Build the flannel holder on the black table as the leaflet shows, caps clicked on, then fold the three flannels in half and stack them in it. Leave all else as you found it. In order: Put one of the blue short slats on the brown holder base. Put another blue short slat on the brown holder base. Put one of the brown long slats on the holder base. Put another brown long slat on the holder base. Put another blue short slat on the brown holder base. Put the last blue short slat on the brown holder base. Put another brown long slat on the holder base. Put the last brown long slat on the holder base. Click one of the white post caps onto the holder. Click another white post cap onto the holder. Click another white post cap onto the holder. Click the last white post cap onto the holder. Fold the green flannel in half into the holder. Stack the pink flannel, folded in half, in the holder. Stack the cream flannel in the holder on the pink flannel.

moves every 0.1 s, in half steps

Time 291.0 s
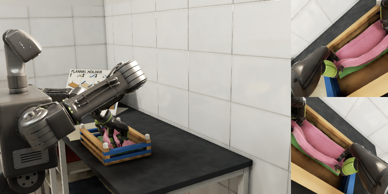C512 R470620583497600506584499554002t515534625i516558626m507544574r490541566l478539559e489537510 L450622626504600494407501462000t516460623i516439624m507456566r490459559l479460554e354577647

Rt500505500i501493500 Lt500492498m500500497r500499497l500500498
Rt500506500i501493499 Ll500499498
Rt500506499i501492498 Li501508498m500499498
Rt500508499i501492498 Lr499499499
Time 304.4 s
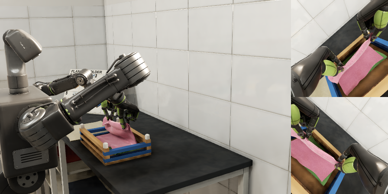C512 R479600586491599511572499570000t515538625i516553626m507545563r490543556l478542551e492529494 L460599618504599486403501476000t513462625i517450625m506455563r490457556l478458551e367575649

R512474503 L512468507
R512474503 L512470507
R510476503 L510470506
R510476503 L509470505
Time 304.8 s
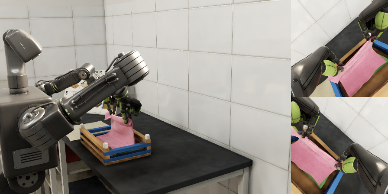C512 R481595588491599511572499570000t515538625i516553626m507545563r490543556l478542551e491528493 L462593620504599486403501476000t513462625i517450625m506455563r490457556l478458551e371574649

R510478503 L509468508
R511480502 L509472508
R512494503 L510490506
R513510506 L513508506
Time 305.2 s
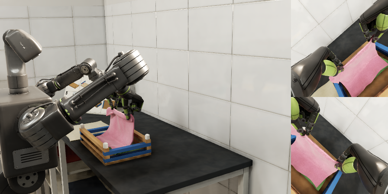C512 R484591589491599511572499570000t515538625i516553626m507545563r490543556l478542551e491527493 L464589622504599486403501476000t513462625i517450625m506455563r490457556l478458551e374573649

R515518507 L515518507
R516518505 L515520507
R514518504 L515518507
R512518503 L513518506
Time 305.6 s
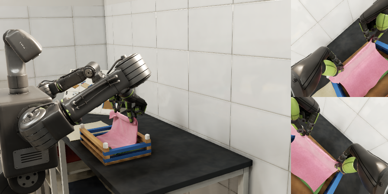C512 R487596591490599511572500570000t515538625i516553626m507545563r490543556l478542551e492530495 L468593624504599486403501476000t513462625i517450625m506455563r490457556l478458551e376575649

R510516503 L510516503
R508514502 L508514502
R508514502 L506512501
R509512501 L506514501
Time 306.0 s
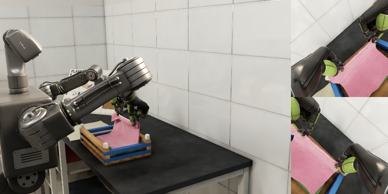C512 R489600592490599511572500570000t515538625i516553626m507545563r490543556l478542551e493533496 L470597625504599486403501476000t513462625i517450625m506455563r490457556l478458551e376576649

R509510501 L506514501
R509510501 L506512501
R504506500 L504506500
hold
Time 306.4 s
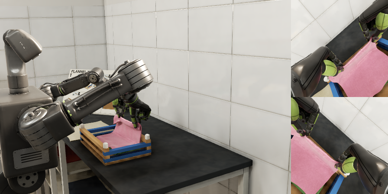C512 R491602593490599511572499570000t515538625i516553626m507545563r490543556l478542551e494535497 L471600626504599486403501476000t513462625i517450625m506455563r490457556l478458551e377577649

R499498497
hold
hold
R498504496 L497504498
R496508495 L495510497
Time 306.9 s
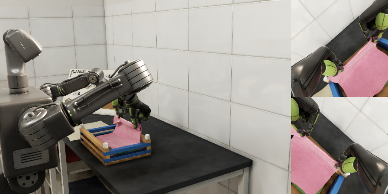C512 R491603593490599511572499569000t515538625i516553626m507545563r490543556l478542551e494535497 L471601626504599486403501476000t513462625i517450625m506455563r490457556l478458551e377578649

R494512494 L494512494
R492512493 L494512494
R489510491 L490512494
R486508489 L483512490
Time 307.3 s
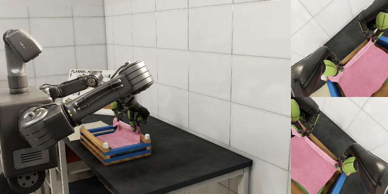C512 R489606592491599511572499570000t515538625i516553626m507545563r490543556l478542551e494536497 L469604625504599486403501476000t513462625i517450625m506455563r490457556l478458551e375579649

R484508488 L479510488
R482510487 L479510488e481496500
R484510488 L479510488e481494500
R483510490 L480512486
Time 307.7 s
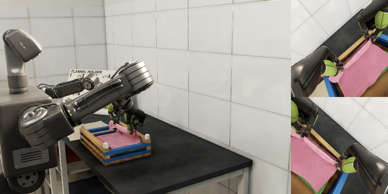C512 R485608590491599511572499569000t515538625i516553626m507545563r490543556l478542551e494536497 L465607622505599486403501476000t513462625i517450625m506455563r490457556l478458551e370578649

R481510489e495494504 L481512489
R479510488e495494504 L481512489
R479510488 L479512488
R481510489 L479514488
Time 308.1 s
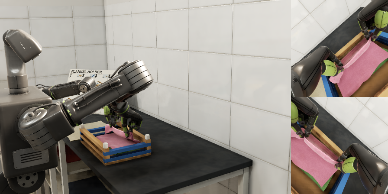C512 R481611588491599511572499569000t515538625i516553626m507545563r490543556l478542551e494535498 L461610620505599486403501476000t513462625i517450625m506455563r490457556l478458551e366579649

R482512487 L479514488
R484510488 L481512489
R489506491 L487506490
hold
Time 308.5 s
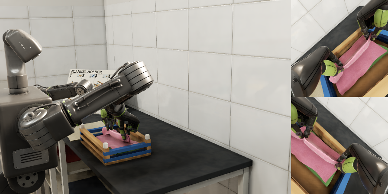C512 R478613586491599511572499569000t515538625i516553626m507545563r490543556l478542551e494536498 L458613618505599486403501476000t513462625i517450625m506455563r490457556l478458551e363579648

hold
hold
R499492497496500507500 L500488500498500508500
R499486497492500514500 L502478501493500515500
R502484497491500515500 L504474500492500516500
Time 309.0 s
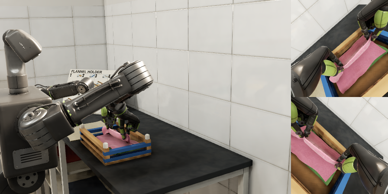C512 R478612586486599508572505569000t515538625i516553626m507545563r490543556l478542551e494536498 L458611619499599484403495476000t513462625i517450625m506455563r490457556l478458551e365578649

R502486497492500516500 L503476499492500516500
R498492496492500516500 L498486496492500516500
R496498495491500515500 L494496494491500515500
R496502495491500515500 L491500495491500515500
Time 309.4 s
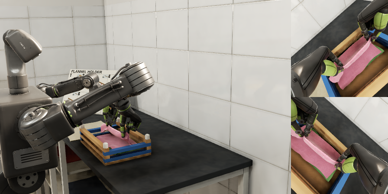C512 R478611586474597501570518569000t515538625i516553626m507545563r490543556l478542551e495537497 L458608618488597477404482476000t513462625i517450625m506455563r490457556l478458551e371578649

R494502494492500516500 L493500496492500516500
R496500495i505474488 L496500495
hold
hold
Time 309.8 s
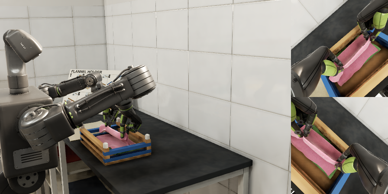C512 R477611585467594498569526568000t515538625i516553626m507545563r490543556l478542551e496539497 L457608617481594474406474477000t513461625i517450625m506455563r490457556l478458551e373578649

hold
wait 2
Li505525487
hold
R504496500 L502496501
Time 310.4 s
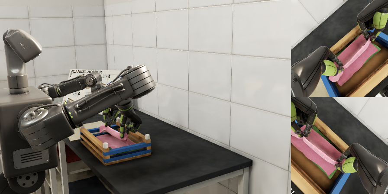C512 R477611585467594498569526568000t515538625i516553626m507545563r490543556l478542551e496539497 L456608618481595474406475477000t513461625i517449626m506455563r490457556l478458551e373578649

R513492506 L508494502
R519490507e499500506 L513490506
R519488507e499500506 L513490506
R519488507e499500506 L513490506
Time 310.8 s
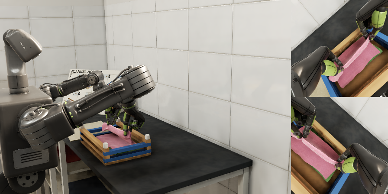C512 R481609587467594498569526568000t515538625i516553626m507545563r490543556l478542551e496539498 L459607619481595474406475477000t513461625i517449626m506455563r490457556l478458551e376578649

R519488507 L513490506
R519488507500500500500 L511490504
R519490507 L511492504
R509496501 L506496501
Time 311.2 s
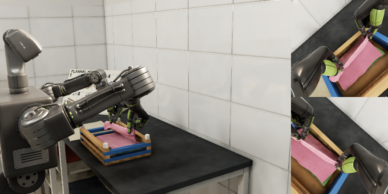C512 R485608590467594497569526568000t515538625i516553626m507545563r490543556l478542551e496540499 L462606621481594474406474477000t513461625i517449626m506455563r490457556l478458551e378577649

R494506494 L495504497
R483512490 L486508492
R479514488 L485508491
R480514486 L486508489
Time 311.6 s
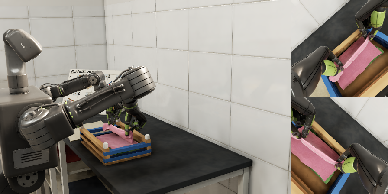C512 R481610588467594498569526568000t515538625i516553626m507545563r490543556l478542551e496540498 L460608619481595474406475477000t513461625i517449626m506455563r490457556l478458551e376578649

R480514486 L486510489
R486510489 L488506493
hold
L499498497
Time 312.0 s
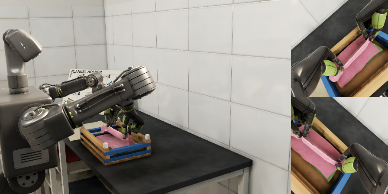C512 R479612586467594498569526568000t515538625i516553626m507545563r490543556l478542551e496540498 L458609618481595474406475477000t513461625i517449626m506455563r490457556l478458551e374578649

hold
hold
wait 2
R499496497t502525490i504476489 L499494497t504476490i505524488
R499492497t501509496i502492497m500499503r500499502l500499501 L499492497t503492496i502508496m500501503r500502502l501501502
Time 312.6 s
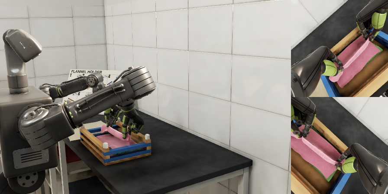C512 R479612586467594497569526568000t515538625i517553626m507545563r490543556l478542551e496540498 L458609618481595474406475477000t513461625i517449626m506455563r490457556l478458551e375578649

R499484497t500484500i499519501m500498507r500499503l500499503 L501486498t502517500i499481501m500501506r500504505l500501504
R499476497t499470499i497534499m500499507r500499506l501498507 L502480501t501531500i498467500m500502508r500502508l501502507
R499468497t500468499i498534498m500500506r500499505l501498507 L503472502t502533500i498465499r500501507l501502506
R499464497t500481499i499519498m500500502 L506470501t500519499i499480498m500500502l500501504
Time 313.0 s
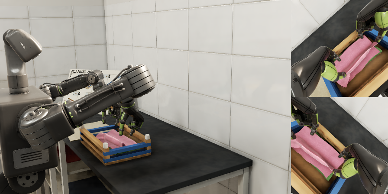C512 R479608586467594498569526568035t515513625i515582626m507544570r490541562l479539557e495538497 L459605619481595474406475477034t515487625i515419626m506457571r490460564l479460557e376577649

R499476497t500494499i500504499m500500504r500500502 L505480499i500494499m500499504r500500502l500500502
Rr500500502l500500501 L501492498r500500501l500500501
Rt500501500r500500502
Rr500500502 Lt500499500
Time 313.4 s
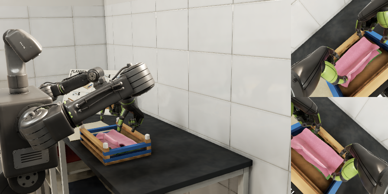C512 R479605586467594498569526568043t515507624i515587625m507544574r490541564l479539559e495537497 L459603619481595474406474477044t515493624i515413625m506456574r490460566l479461559e377576649

hold
hold
R499496497
hold
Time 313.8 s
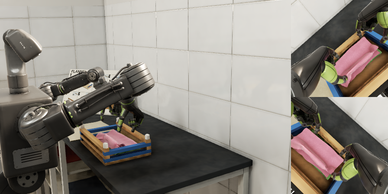C512 R479605586467594497569526568043t515507624i515586625m507544574r490541566l479539560e495537497 L459603619481595474406474477043t515492624i515413625m506456574r490460566l479461559e377576649

hold
hold
R490504501501504491500t500506500i500493500 L492496505505498496500t500494500i500507500
R481508508503510483500t500512500i500488500e477472526 L487494513510494492500t500498500i500503500
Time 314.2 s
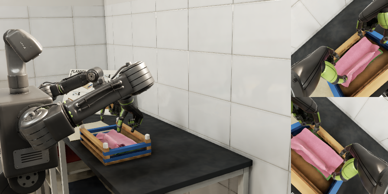C512 R478606587471596499571523566038t515510624i515583625m507544574r490541566l479539560e494536497 L459603620483596476406477476038t515490624i515417625m506456574r490460566l479461559e376576649

R473512510503512479500t500501500i500498500 L481492519512492491500t501490500i501510500m500500498r500500499l500500499
R472516511503512479500t500505500i501494500m500500499l500500499 L481492524512494491500t500496500i500505500m500501500r500500501l500500501e464486502
R470520510503512479500t500502500i500496500m499500500l501500500 L479490527512494491500i500505500m500500501e460486501
R468520511503512479500t500503500i500495500 L476490528513494489500t500497500i500503500m500500501r500500501l500500501
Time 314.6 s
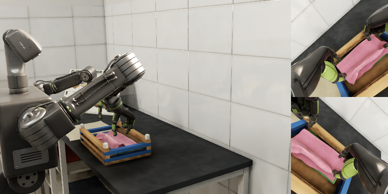C512 R473610590487599503580509560028t515516624i515575625m506544574r490541566l479539559e488530506 L455602627491598484406486469030t515485624i515423625m506457574r490460567l478461560e368574649

R466522510502512478500t500504500m500500501 L475490527513492489500i500503500
R466520510502510480500t500507499i500493499m500500499e474506554 L476486528512492491500t500496500
R471526506503506488500t500502500i500499500m500500501e494528541 L479488527508496495500t500493499i500508499m500500499r500500498l501500499
R480526502t500506499i501493499m500500499r500500499l500500499e508540526 L481488524t500499500i499500500m500500499r500500499
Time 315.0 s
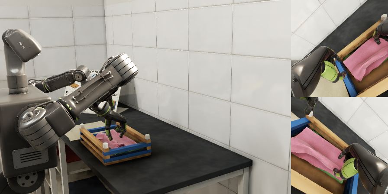C512 R467616592499600506584498555022t515521624i515572625m506543574r490541566l479539559e483532516 L450600633496600491407493464021t515479624i515429625m506457574r490460566l479461560e359572649

R489526498t500498501i500503501m500500501r500499500l499500500e512540514 L484490518t500494499i500506499
R494520499t500498500e510532511 L486490515t500502501i500497501m500500501r500500501
R495512497l500500501e505520508 L490494508
R497502498500500500500 L495496501
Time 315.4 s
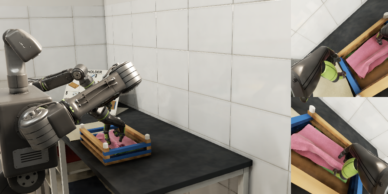C512 R465620592498600505584498555024t515519624i515574626m506543574r490540566l478539560e485538518 L447598636496600491407493464023t515480624i515427626m506457574r490460566l479461559e355571648

hold
hold
Rt500505501i500494500
hold
Rt500505500i500494500
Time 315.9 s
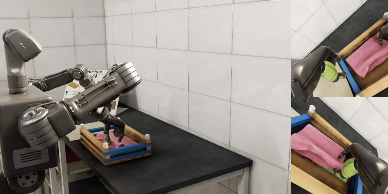C512 R465619592498600505584498555019t515522625i516570626m506543574r490540566l479539560e485538518 L447598636496600491407493464024t515480625i515426626m506457575r490460566l479461559e355571648

Rt500506500i500494500
Rt500506500i500494500
Ri500494500
Rt499505500i500494500
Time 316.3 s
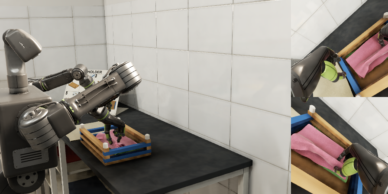C512 R465619592498600505584498555009t515529625i516563626m506543574r490540566l479539560e485538518 L447598636496600491407493464024t515480625i515426626m506457575r490460566l479461559e355571648

Rt499506500i500494500
Rt500506500i501493500
Rt500506499i501493499
Rt500507499i501493499
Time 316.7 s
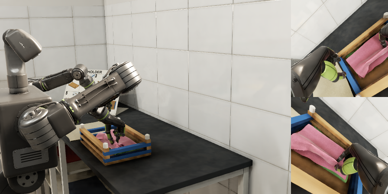C512 R465619592498600505584498555000t515534625i516556626m506543574r490540566l479539560e485538518 L447598636496600491407493464024t515480625i515426626m506457575r490460566l479461559e355571648

Ri501493499
Rt500505500
Rt500507499i501493498
Rt500508499i500497499
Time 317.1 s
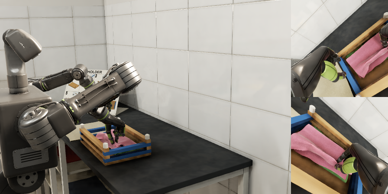C512 R465619592498600505584498555000t515536626i517554626m506543574r490540566l479539560e485538518 L447598636496600491407493464024t515480625i515426626m506457575r490460566l479461559e355571648

Rt501507498i501493498l500500499
Rt501511496i502487496m500500497r500501498l500501498
Rt501512496i502486495r500500497l501500497
Ri502487496m500500497r500500497l501501497
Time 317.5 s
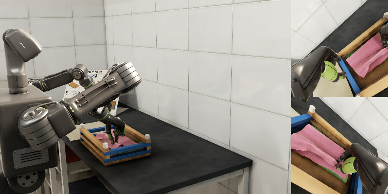C512 R465619592498600505584498555000t515537625i516553626m506543572r490540564l479539558e485538518 L447598636496600491407493464024t515480625i515426626m506457575r490460566l479461559e355571648

Rm500500497r500500497
Rm500500497r500500497l500500498
Rm500500497r500500497l500500498
Rm500500497r500500497l500500498
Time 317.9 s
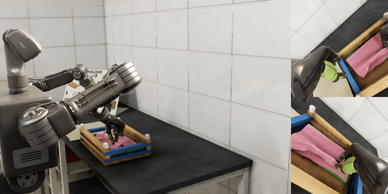C512 R465619592498600505584498555000t515537625i516553626m506544569r490540560l479540555e485538518 L447598636496600491407493464024t515480625i515426626m506457575r490460566l479461559e355571648

Rm500500497l500501498
Rm500500497r500501497l500501498
Rm500500497l500501498
R501492498l500501498e504506498
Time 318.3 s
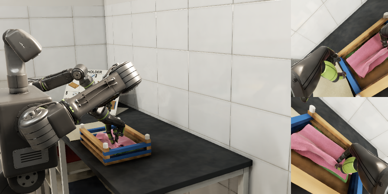C512 R465619592498600505584498555000t515537625i516553626m506544565r491541557l479541552e485538518 L447598636496600491407493464024t515480625i515426626m506457575r490460566l479461559e355571648

R501484498m500501498r499501499e505506496
R503478499l500501499e507506492
R504472500r499502499e507504492
R509472501e504500493
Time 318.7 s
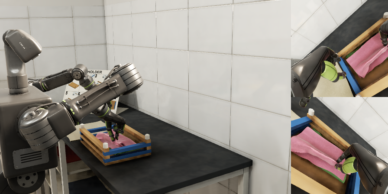C512 R466615593498600505584498555000t515537625i516553626m506545563r490542556l478542551e486540516 L447598636496600491407493464024t515480625i515426626m506457575r490460566l479461559e355571648

R508474502
R506482501
hold
hold
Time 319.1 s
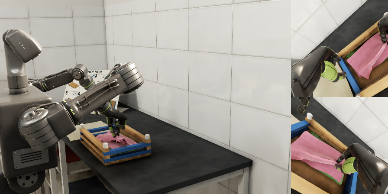C512 R468612593498600505584498555000t515537625i516553626m506545563r490543556l478542551e487539515 L447598636496600491407493464024t515480625i515426626m506457575r490460566l479461559e355571648

hold
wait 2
R492502493
R487504490
R486504489
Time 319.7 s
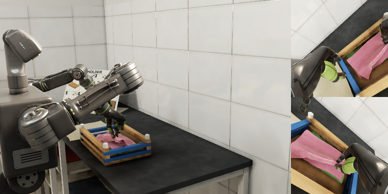C512 R466613592498600505584498555000t515537625i516553626m506545563r490543556l478542551e487539516 L447598636496600491407493464024t515480625i515426626m506457575r490460566l479461559e355571648

R487504487
R487504490
R489504491
R487504490
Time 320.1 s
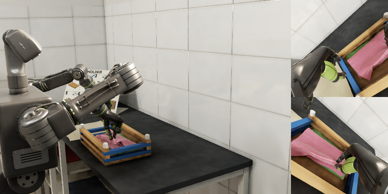C512 R463614591498600505584498555000t515537625i516553626m506545563r490543556l478542551e486539516 L447598636496600491407493464024t515480625i515426626m506457575r490460566l479461559e355571648

R489504491
R494506494
R498508496e507520504
R499510497e510528503
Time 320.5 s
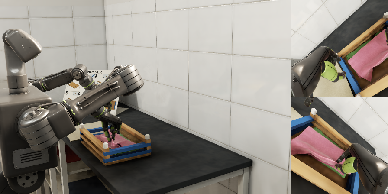C512 R462616590498600505584498555000t515537625i516553626m506545563r490543556l478542551e487541517 L447598636496600491407493464024t515480625i515426626m506457575r490460566l479461559e355571648

R501510498e511528502
R503508499
R503508499
R503508499
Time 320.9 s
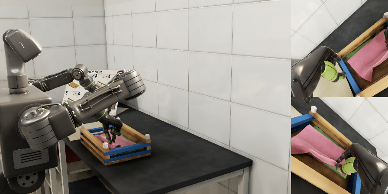C512 R463618590498600505584498555000t514537625i516553626m506545563r490543556l478542551e488545517 L447598636496600491407493464024t515480625i515426626m506457575r490460566l479461559e355571648

R503508499
R504508500
R503506499
R503504499
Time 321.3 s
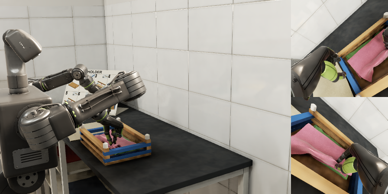C512 R464620591498600505584499555000t514537625i516553626m506545563r490543556l478542551e489546517 L447598636496600491407493464024t515480625i515426626m506457575r490460566l479461559e355571648

R503504499
hold
hold
hold
R499498497503496502500 L499504490498504499500t500496499i500503499
